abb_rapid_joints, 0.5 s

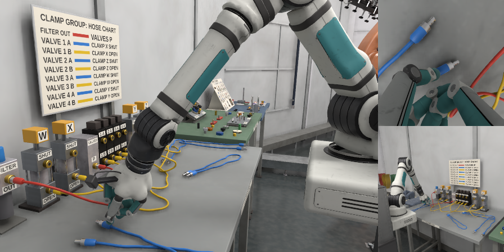R joints -38 32 109 -45 21 153, 574 317 38, 46 3 -89, 23 -97 9, 23, tips 0 -16 147, -20 6 93, 15 21 146, -9 14 147, 12 4 125. Torso joints 670. Base. Camera 159 806 393, 40 -89 -22, -91 -41 1
MoveAbsJ [-37.7,32.2,109.2,-44.8,21.3,152.6], vmax, fine, tool0;
g_MoveTo 23.2;
Set_thumb [0.0,-16.1,147.0];
Set_index [-20.0,6.2,93.3];
Set_middle [15.2,21.3,146.4];
Set_ring [-9.3,13.6,147.1];
Set_little [11.8,3.8,124.5];
Set_torso [670.4];
Set_base [0.0,0.0,0.0];

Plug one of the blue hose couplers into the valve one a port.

MoveAbsJ [-37.8,32.8,109.0,-45.6,21.1,153.6], vmax, fine, tool0;
g_MoveTo 22.8;
Set_thumb [0.0,-16.6,147.5];
Set_index [-20.0,6.2,93.4];
Set_middle [15.2,21.4,146.4];
Set_ring [-9.1,13.6,147.1];
Set_little [12.3,3.8,124.0];
Set_base [0.1,-0.1,0.0];
